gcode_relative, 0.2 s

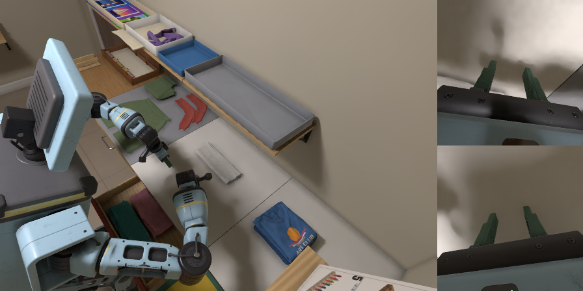R 516 -178 829, 24 13 -96, 2 -99 -13, 48. L 514 58 831, 25 -13 -96, 2 99 -13, 49. Base. Camera 201 -669 1831, 44 49 -75, 77 -64 3

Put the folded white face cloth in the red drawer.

T1 G91 G1 X33.2 Y-1.8 Z0.6 A-0.2 B-1.9 C0.0 S47.6
T2 G91 G1 X31.1 Y-3.7 Z-0.8 A0.3 B-2.0 C0.5 S48.8
